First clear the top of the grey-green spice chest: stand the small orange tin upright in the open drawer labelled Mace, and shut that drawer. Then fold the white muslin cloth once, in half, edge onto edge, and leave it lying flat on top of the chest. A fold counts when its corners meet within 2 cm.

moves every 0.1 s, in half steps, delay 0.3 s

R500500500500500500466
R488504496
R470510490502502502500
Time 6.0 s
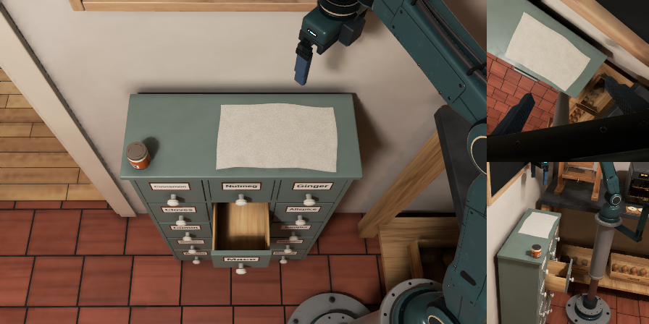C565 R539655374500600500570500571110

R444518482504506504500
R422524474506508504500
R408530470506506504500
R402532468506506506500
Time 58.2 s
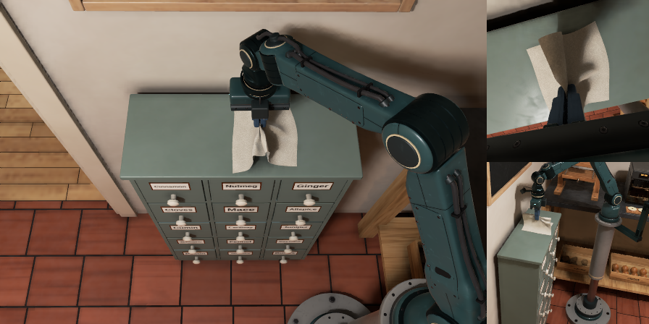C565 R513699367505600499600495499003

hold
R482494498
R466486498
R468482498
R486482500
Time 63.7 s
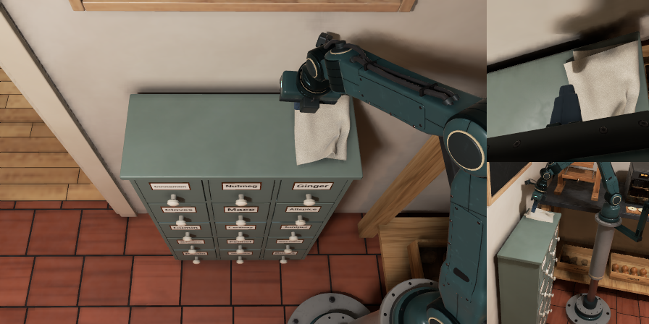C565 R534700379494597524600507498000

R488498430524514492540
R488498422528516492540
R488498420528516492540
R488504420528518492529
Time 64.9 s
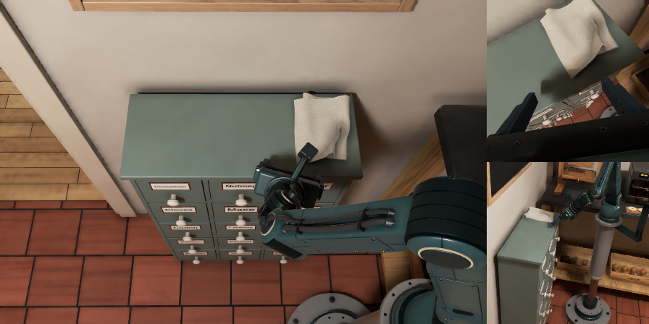C565 R530706341521573565595500470100

R502504494
hold
hold
hold
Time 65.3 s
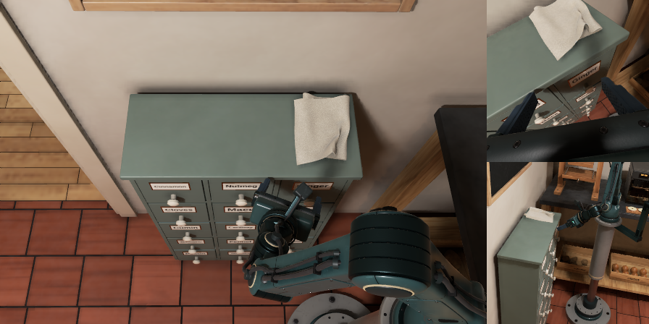C565 R530711334527565571593500464100

R504496506496506504492
R508490514494512508500
R514484522492520514500
R520480526488526518500
R524476530486530520500
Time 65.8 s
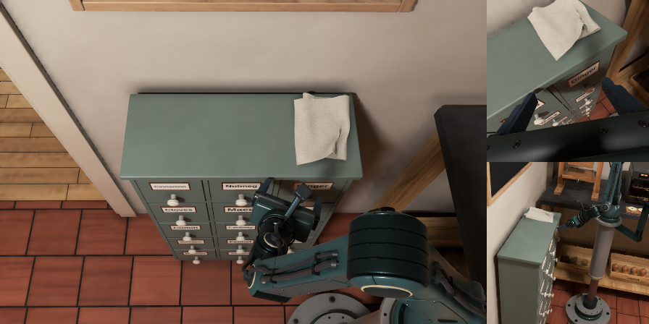C565 R530711333528564571593500463100

R522476530486532520500
R522478530488532520500
R520478530488530520500
R520480530488530520500
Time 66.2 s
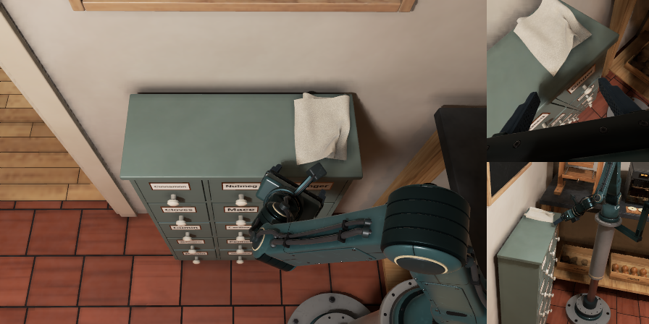C565 R534708338531572561585507448092

R518482532488530520500
R514486536488530520500
R512492540486530520500
R510496542486530520500
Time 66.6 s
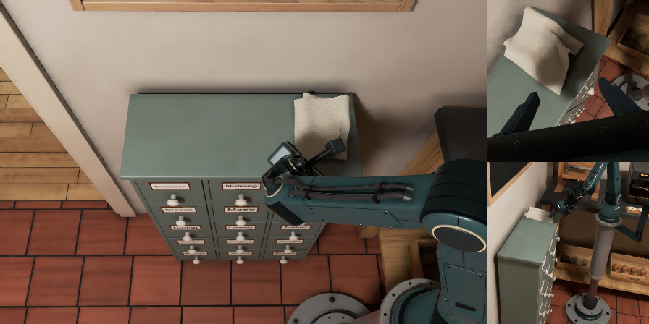C565 R539702345532583545567514427092

R508496542488530520500
R508496542488532520500
R508496542488530520500
R508496544488530520500
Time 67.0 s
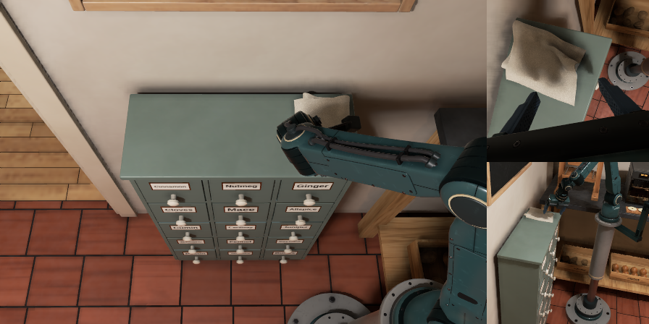C565 R542700353528591530548514413092

R508496542488530520500
R506498542486530520500
R506502538488530520500
R504514526488530520500
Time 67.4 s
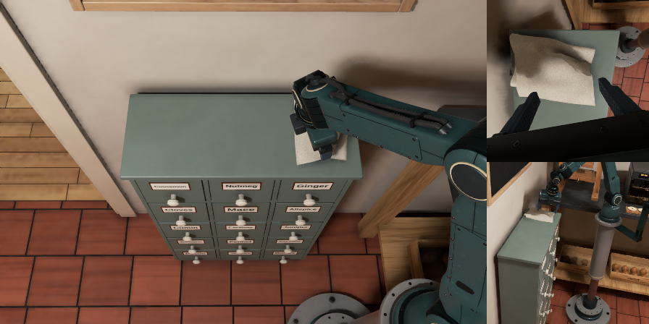C565 R544699362519597517525512404092

R500526512488528518500
R498536504492520514500
R498538502496512510500
R498538500
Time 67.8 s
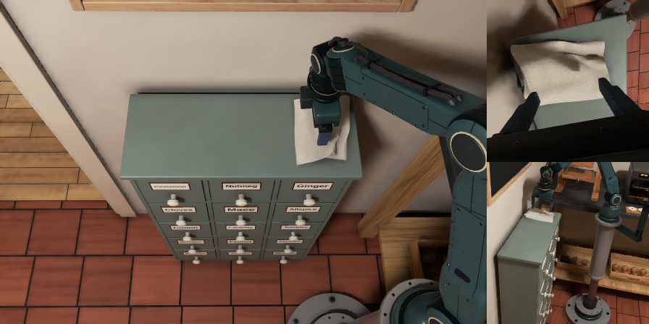C565 R545700369509599506504506400092

R498536500
R500522500500500500500
hold
hold
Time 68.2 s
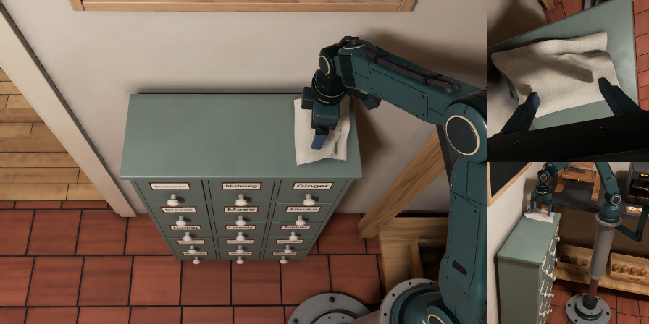C565 R544708370500600500491500400092

hold
R500502498
R500504500
R500506500
R500508500
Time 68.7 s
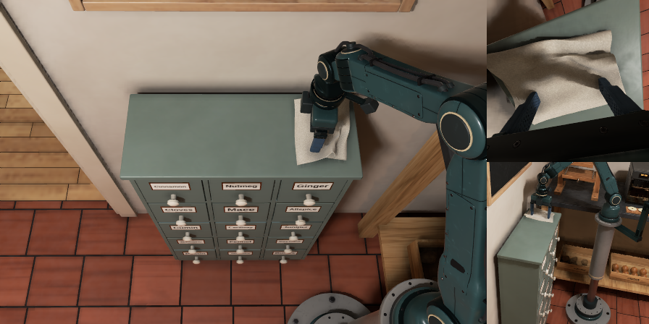C565 R544711370500600500491500400092

R502508500500502500500
R506508502
R510508502500504500500
R512506504
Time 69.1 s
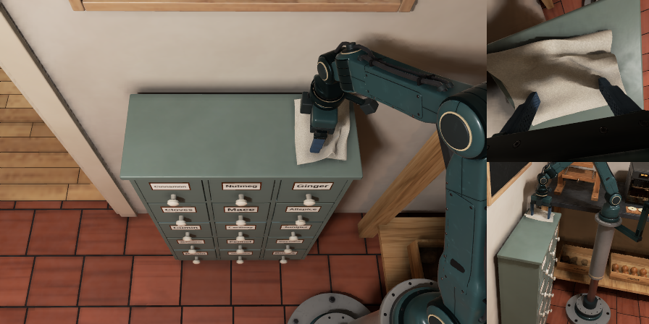C565 R544711370500600500491500400092

R512506502502504498500
R512508502502504498500
R510508502500504498500
hold
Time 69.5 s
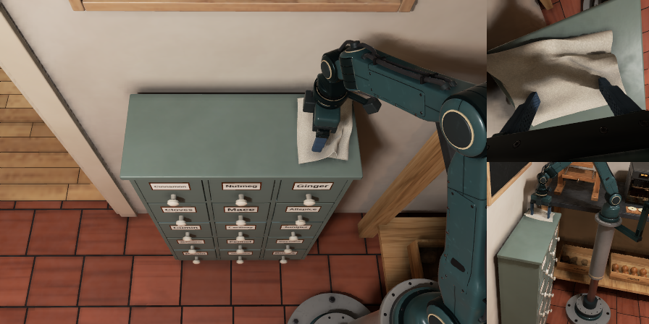C565 R546711371499600500489500401092

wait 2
R500506498
R500506496502496500500
R498508494502490500500
R494508490500480500500
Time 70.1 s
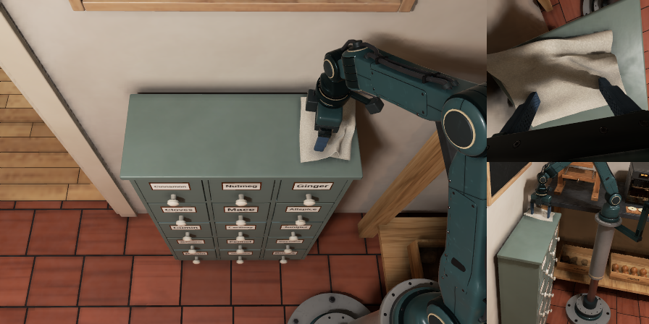C565 R547711371500600500486500401092

R492506484500472498500
R490506480500468498500
R490508480502466500500
R490508482502466500500
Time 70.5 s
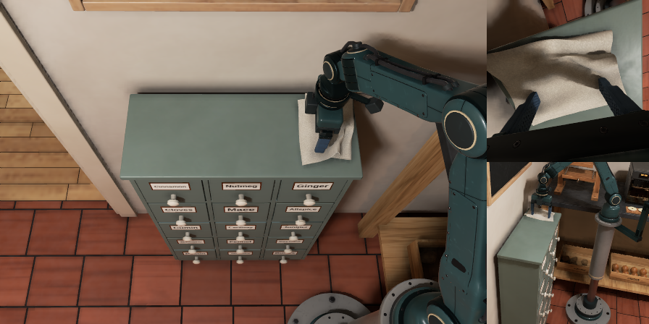C565 R547711370499600500493500400092

R488508480500466500500
R488508480500466500500
R490506480502466500500
R490506480502466500500
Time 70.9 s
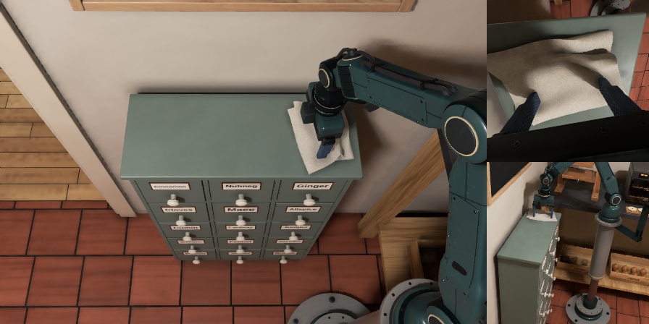C565 R544711366500600500519500402092

R488508480500466500500
R488508480500464500500
R490506480502464500500
R490506480502466500500
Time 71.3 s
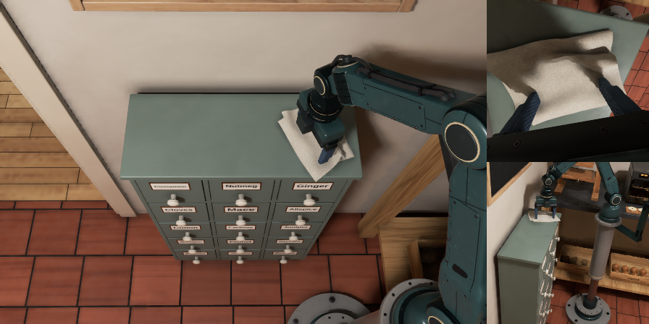C565 R542711362499600500542500409092

R492508484500474500500
R496508492500486500500
hold
hold
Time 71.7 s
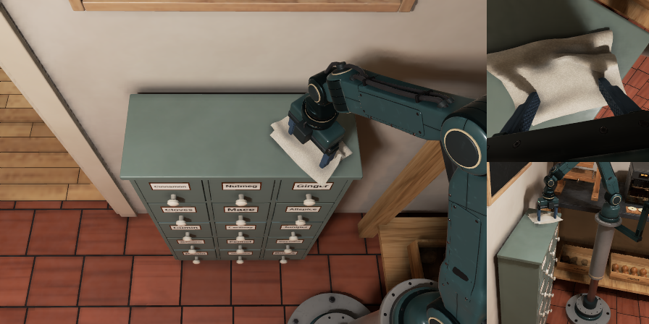C565 R540711359500600500563500422092

R500506496502498500500
R496506490502488500500
R492508486500476500500
R490508484500470502500
